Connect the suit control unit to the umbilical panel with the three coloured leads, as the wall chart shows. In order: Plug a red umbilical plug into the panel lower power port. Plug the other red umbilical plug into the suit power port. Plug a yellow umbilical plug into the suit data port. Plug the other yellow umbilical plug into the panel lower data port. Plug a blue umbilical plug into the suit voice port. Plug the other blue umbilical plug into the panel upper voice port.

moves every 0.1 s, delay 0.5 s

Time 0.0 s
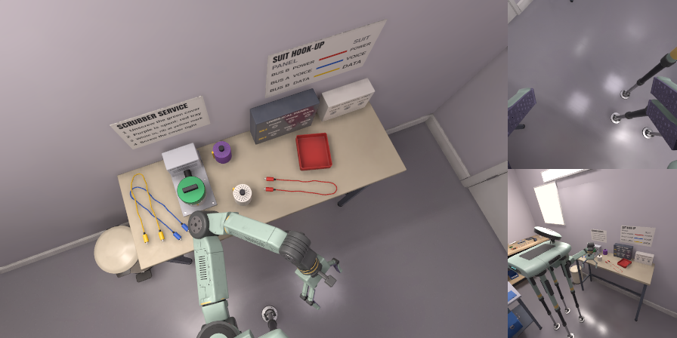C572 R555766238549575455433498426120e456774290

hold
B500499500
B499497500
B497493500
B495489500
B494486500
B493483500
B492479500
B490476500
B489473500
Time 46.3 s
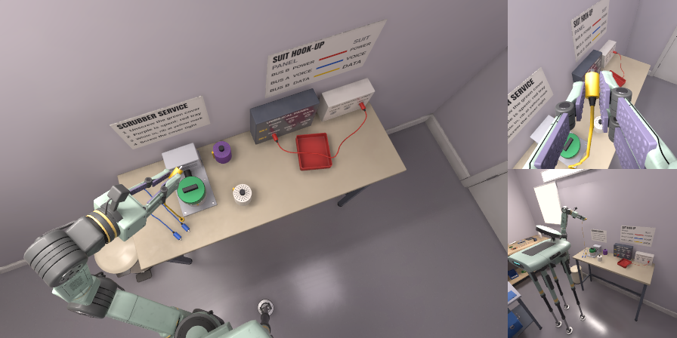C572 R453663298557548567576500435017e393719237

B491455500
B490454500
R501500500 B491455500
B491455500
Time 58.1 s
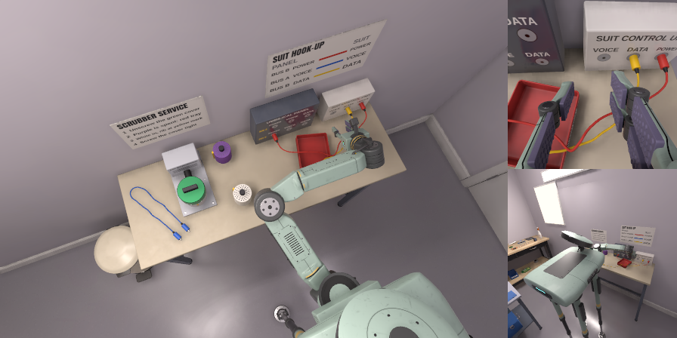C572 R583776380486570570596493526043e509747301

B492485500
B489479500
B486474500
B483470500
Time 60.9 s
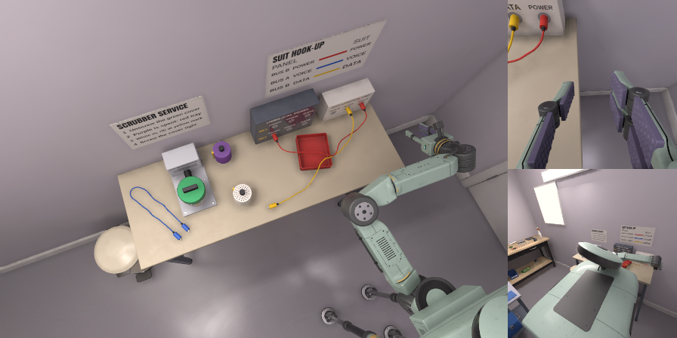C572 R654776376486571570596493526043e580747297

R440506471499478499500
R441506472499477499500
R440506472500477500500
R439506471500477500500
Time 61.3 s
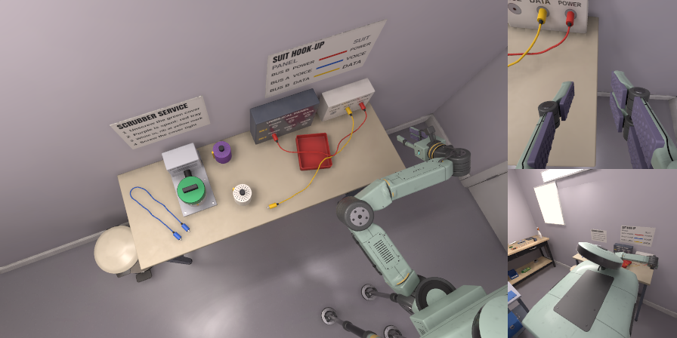C572 R643777371477571567592492539043e575746292

R442505471500478499500e484488464
R441505471500478499500e486487462
R441505471500478499500
R440506471499477499500
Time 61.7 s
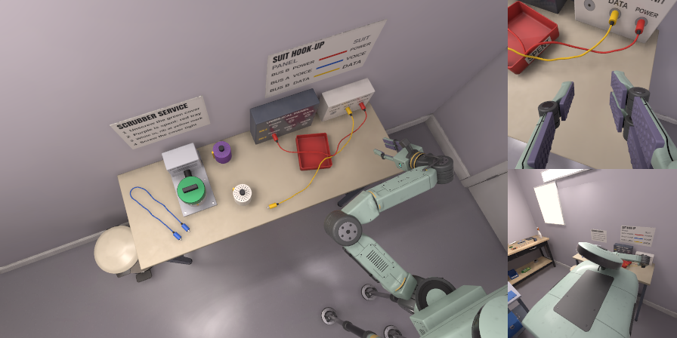C572 R618780360460571557575490565043e565746281

R442506472500478499500
R441506470500477500500
R441506470500477500500e496489468
R441505471501478499500e498487468
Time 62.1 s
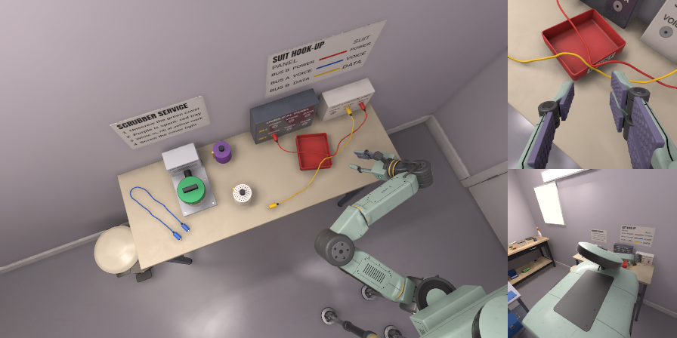C572 R593782348444572542551489586043e556743266

R442505471501478499500
R444507472501479500500
R447511475501481500500
R456513479500484500500
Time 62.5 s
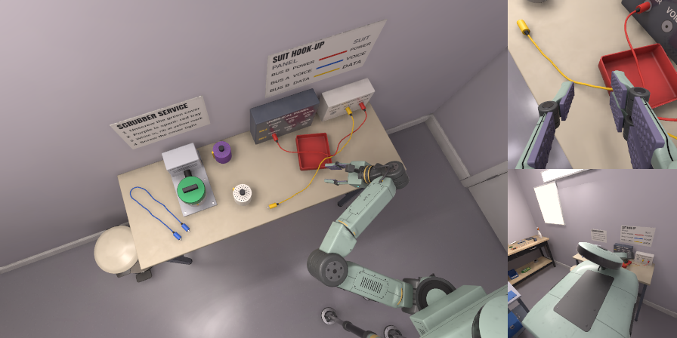C572 R567784336435573522520488597043e550745252

R467516484500488500500
R477518489500492501500
R487516494500496501500
R495511498
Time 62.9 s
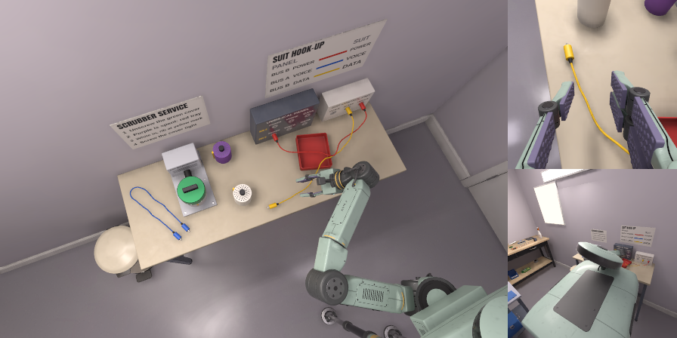C572 R542787324432573501487487598043e549743240

R498506500
hold
hold
R501500500
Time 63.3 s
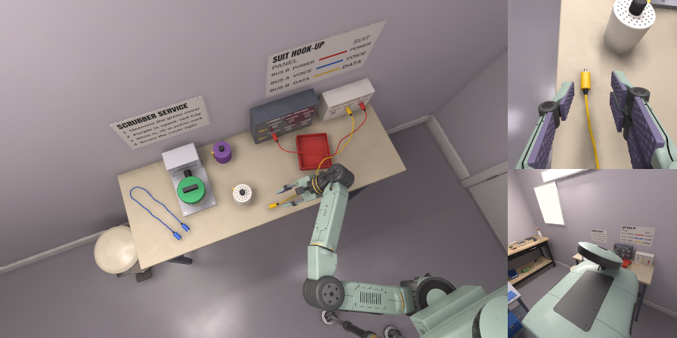C572 R527794317433574489469487594043e547747236

R500501500500500500489
R498504499
R495508498
R493514496
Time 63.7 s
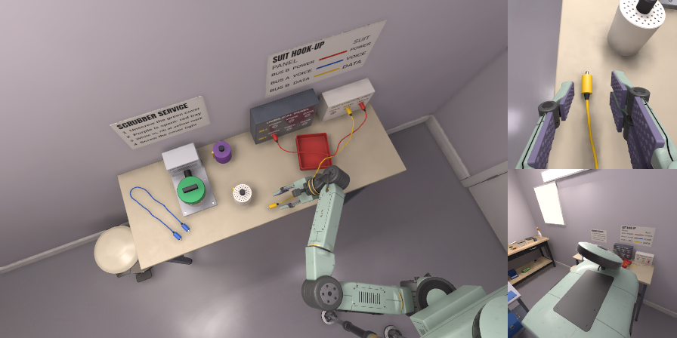C572 R525797316433573488468486594043e546748236

R492519495
R493520496
R496517498
R499512500
R500507500
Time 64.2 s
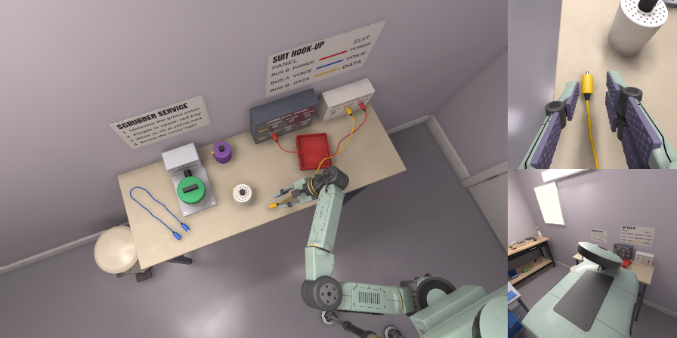C572 R524799316433573488468486594032e546749235

R500504500
hold
R500500500
R500500500500500500468
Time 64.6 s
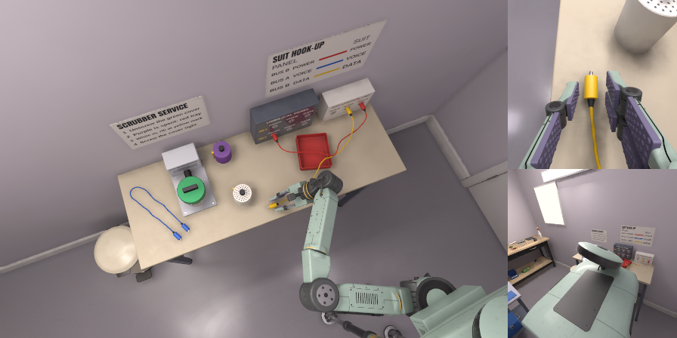C572 R521806314433573488468486594032e545753234

hold
hold
hold
hold
